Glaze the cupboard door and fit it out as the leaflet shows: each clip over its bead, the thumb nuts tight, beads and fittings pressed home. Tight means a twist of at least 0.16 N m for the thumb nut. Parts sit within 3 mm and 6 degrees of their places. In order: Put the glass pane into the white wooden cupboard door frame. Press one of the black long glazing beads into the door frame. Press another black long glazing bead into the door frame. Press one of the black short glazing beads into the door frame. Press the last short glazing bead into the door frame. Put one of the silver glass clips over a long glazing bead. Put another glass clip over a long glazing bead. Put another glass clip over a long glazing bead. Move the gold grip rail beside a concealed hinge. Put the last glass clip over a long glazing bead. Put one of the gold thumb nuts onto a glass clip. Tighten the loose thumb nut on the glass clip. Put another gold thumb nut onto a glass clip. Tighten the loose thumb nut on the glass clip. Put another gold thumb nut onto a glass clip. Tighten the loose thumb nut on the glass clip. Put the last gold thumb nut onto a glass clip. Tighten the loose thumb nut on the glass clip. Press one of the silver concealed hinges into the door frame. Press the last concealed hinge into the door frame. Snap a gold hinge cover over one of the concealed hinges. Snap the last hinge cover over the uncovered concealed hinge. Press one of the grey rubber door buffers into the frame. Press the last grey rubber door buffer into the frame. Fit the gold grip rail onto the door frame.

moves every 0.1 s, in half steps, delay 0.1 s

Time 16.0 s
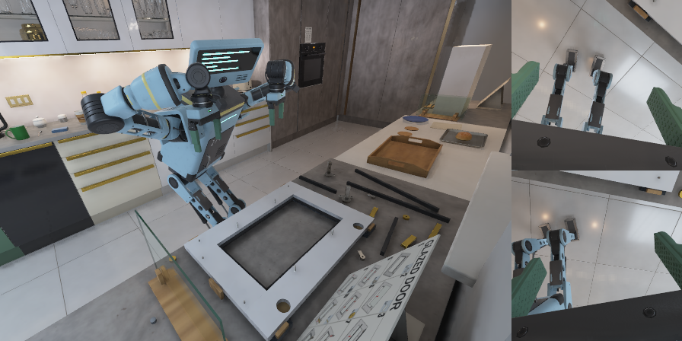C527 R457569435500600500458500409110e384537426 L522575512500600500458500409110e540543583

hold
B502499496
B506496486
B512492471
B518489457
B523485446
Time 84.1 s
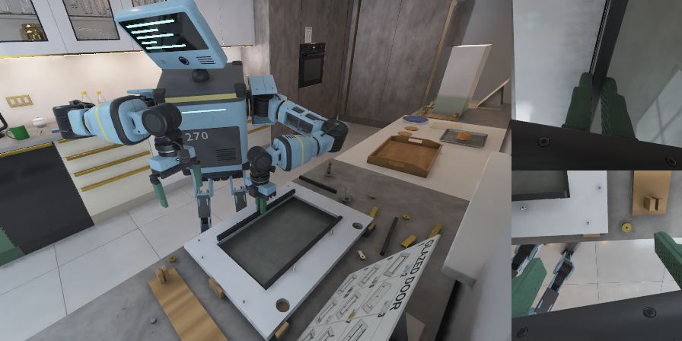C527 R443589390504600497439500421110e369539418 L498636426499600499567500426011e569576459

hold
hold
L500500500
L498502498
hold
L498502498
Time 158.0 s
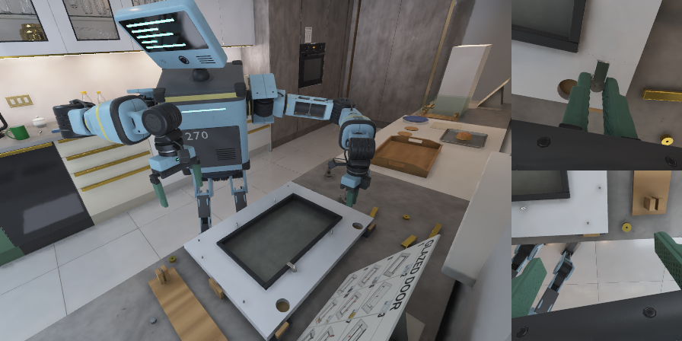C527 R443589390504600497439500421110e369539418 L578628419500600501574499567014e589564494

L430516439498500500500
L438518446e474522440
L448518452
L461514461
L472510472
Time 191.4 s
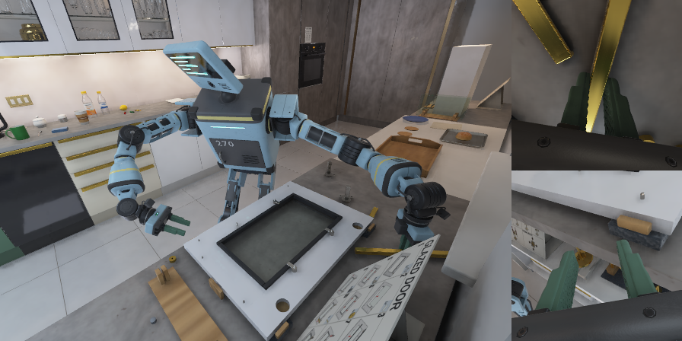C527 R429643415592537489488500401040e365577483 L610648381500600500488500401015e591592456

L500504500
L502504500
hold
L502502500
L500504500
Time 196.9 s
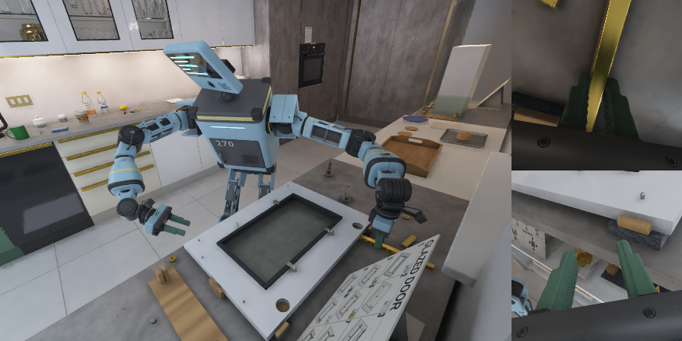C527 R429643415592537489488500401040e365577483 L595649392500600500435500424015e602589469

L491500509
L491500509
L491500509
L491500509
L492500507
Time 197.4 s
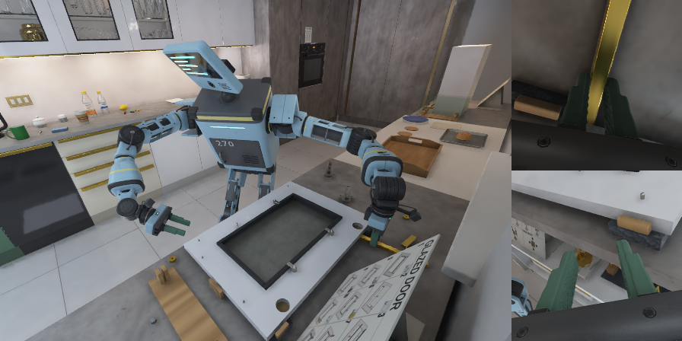C527 R429643415592537489488500401040e365577483 L592649395500600500435500424015e603588471

L494500504
hold
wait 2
L502500500500498502500
L502500500500492502500
L504500502502488500500
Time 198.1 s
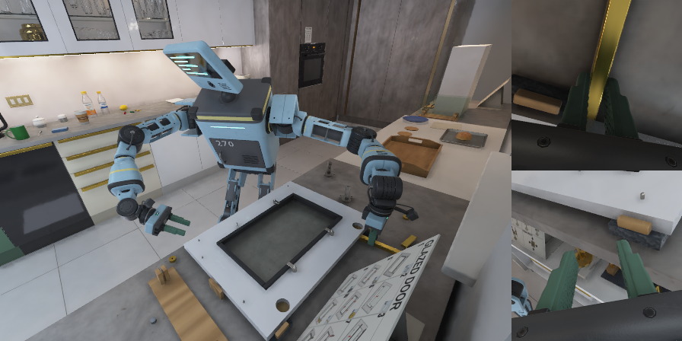C527 R429643415592537489488500401040e365577483 L591649395500600499435499424015e604587471

L504500502502488500500
L502500500500490500500
L502500500500490502500
L502498502500490502500
L504498502502490500500
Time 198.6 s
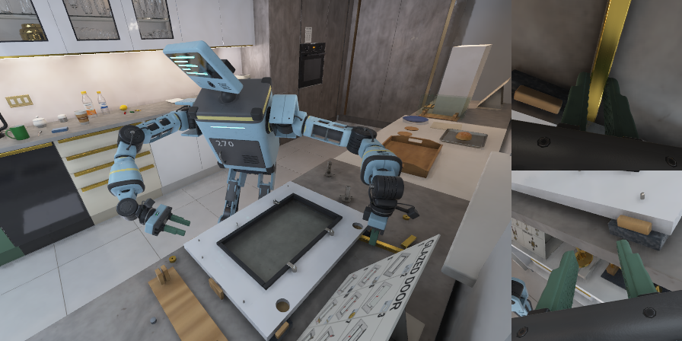C527 R429643415592537489488500401040e365577483 L592649395500600500443500418015e604587472

L502498502500490500500
L502500500500490500500
L502500502500490500500
L502500502500490500500
L502500498500490500500
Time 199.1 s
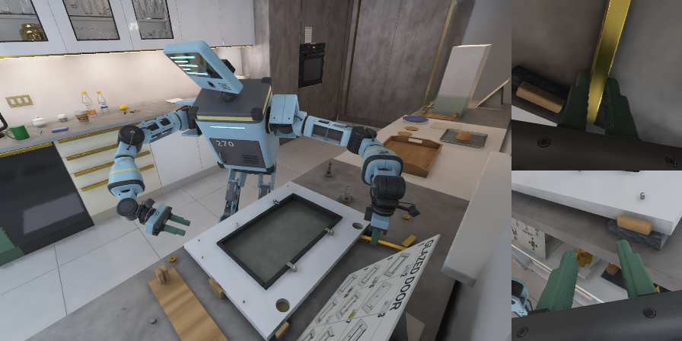C527 R429643415592537489488500401040e365577483 L593649396500600500451500413015e604587472

L500498494500490500500
L497498492500490500500
L499500490500490500500
L501500490500490500500
L499500490500490500500
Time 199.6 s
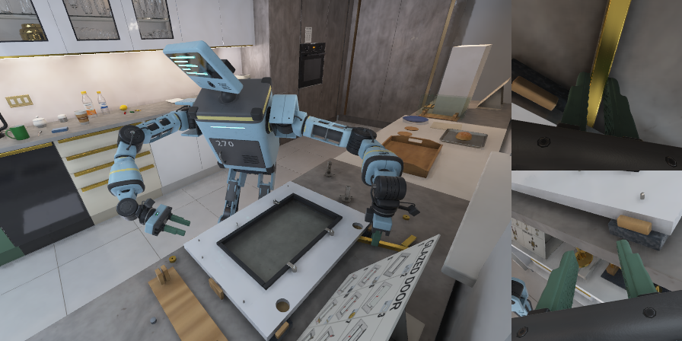C527 R429643415592537489488500401040e365577483 L593649394500600500460500409015e603588471

L497500490500490500500
L499500490500488500500
L501500490500488500500
L501500490500490500500
L501500492500490500500
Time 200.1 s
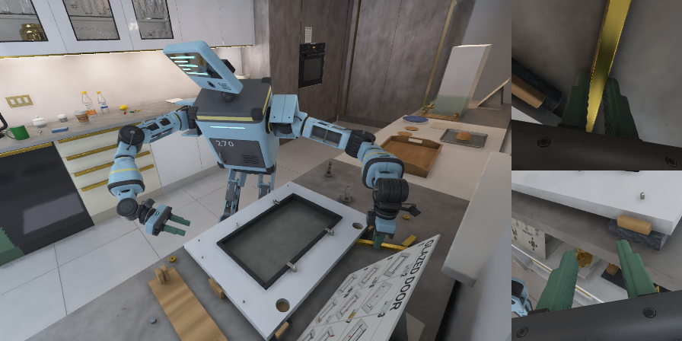C527 R429643415592537489488500401040e365577483 L593649392500600500469500405015e601590468

L501498492500488500500
L501498492500490500500
L503500492500490500500
L503500492500490500500
L503498492500488500500
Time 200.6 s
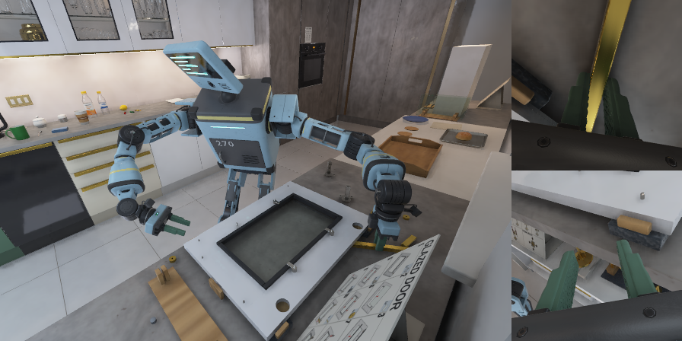C527 R429643415592537489488500401040e365577483 L594649389500600500479500402015e599591466

L503498490498488500500
L503500490498490500500
L503500492500490500500
L504498494500490500500
L504498494500490500500
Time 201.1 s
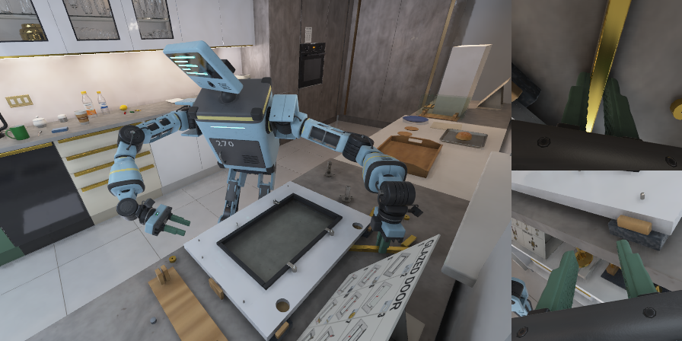C527 R429643415592537489488500401040e365577483 L594649387500600500489500401015e598592464

L504498494500492500500
L504500494500492500500
L506500494500490500500
hold
hold
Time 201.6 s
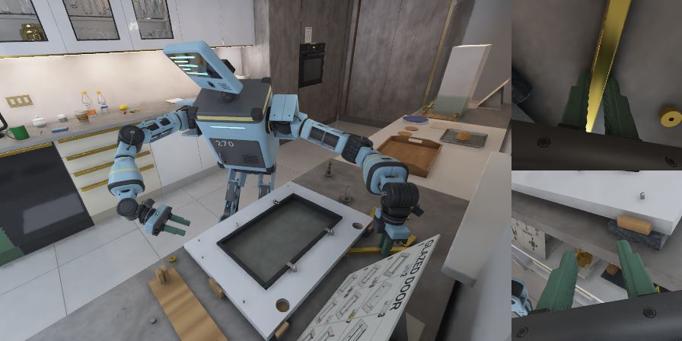C527 R429643415592537489488500401040e365577483 L596649385500600500498500400015e596593463

hold
L500498500500500498500
L498494498500498496500
L498492498500498494500
L498490498501500492500
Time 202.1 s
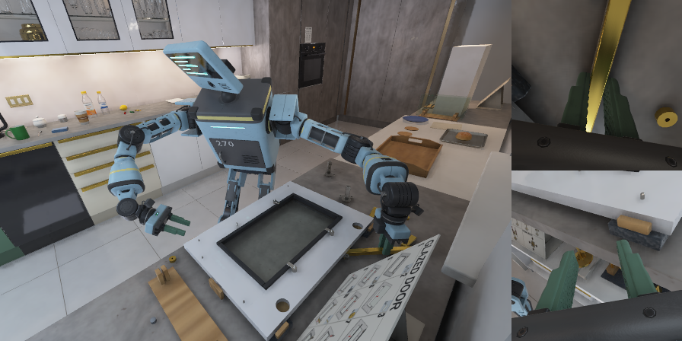C527 R429643415592537489488500401040e365577483 L596648385502600499499499400015e596593462

L498490500501498492500
L496494504500494496500
L497498508500488498500
L499500510500486500500
L499500510500486500500
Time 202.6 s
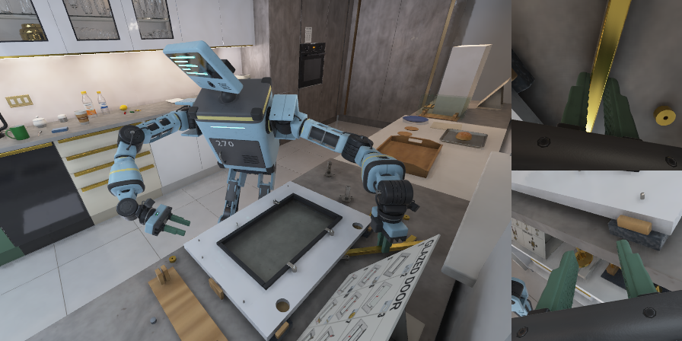C527 R429643415592537489488500401040e365577483 L595647386506600500505500400015e596592462

L497500508500486500500
L497498508500486500500
L497498510500486500500
L497500510500486500500
L497500508500486500500
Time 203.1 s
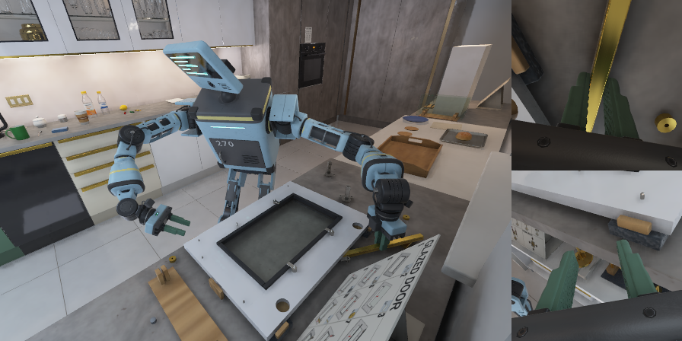C527 R429643415592537489488500401040e365577483 L594647388506600501518500402015e598591464

L497500508500488502500
L497500510500488502500
L499498510500486500500
L499498508500486500500
L499498508500486500500
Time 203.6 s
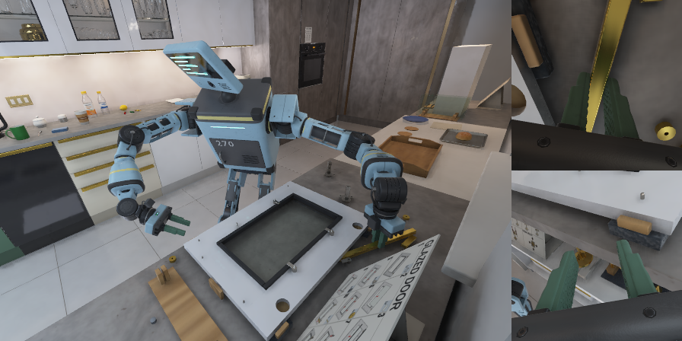C527 R429643415592537489488500401040e365577483 L593647391506600502531500405015e600591466

L501500508500486500500
L501500508500486500500
L501500508500486500500
L501500508500486500500
L502500506500486500500
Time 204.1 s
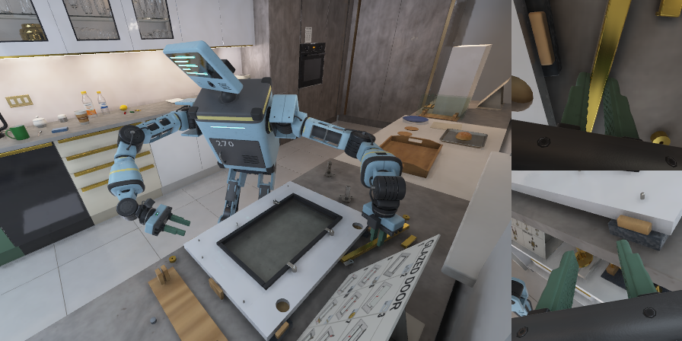C527 R429643415592537489488500401040e365577483 L593647393505600502543500410015e601590468

L502498504500488500500
L502498504500488500500
L500500506500488500500
L500500506500488500500
L500498504500490500500
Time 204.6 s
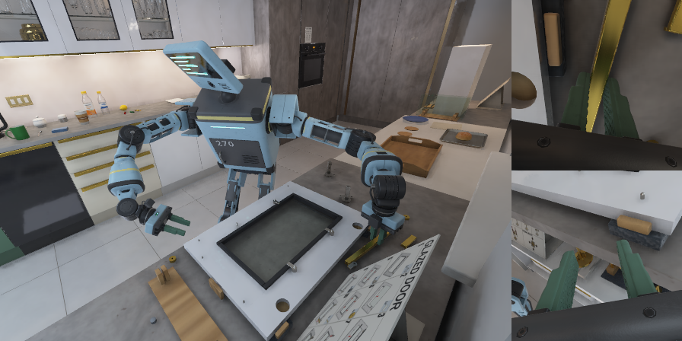C527 R429643415592537489488500401040e365577483 L594647394505600503553500415015e602589469

L500498502500494500500
hold
hold
L504476506500498500500
L511454513500496500500
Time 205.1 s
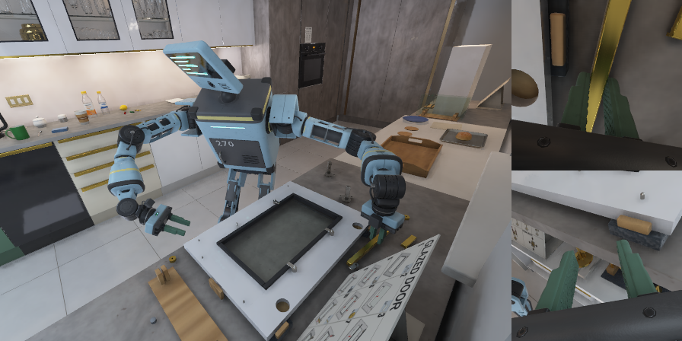C527 R429643415592537489488500401040e365577483 L594647395505600503557500418015e602589469

L530452532500484500500
L548468551498474502500
L558482560498468502500
L559490562498466502500
L556496560498466502500
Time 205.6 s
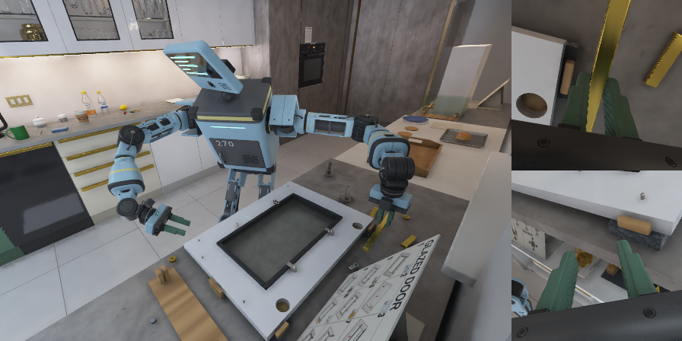C527 R429643415592537489488500401040e365577483 L605638406504600502572499431015e609577480

L554496558498466502500
L556496560498466502500
L558496560498466502500e505448548
L552498560498466502500e503458546
L540502557498466502500
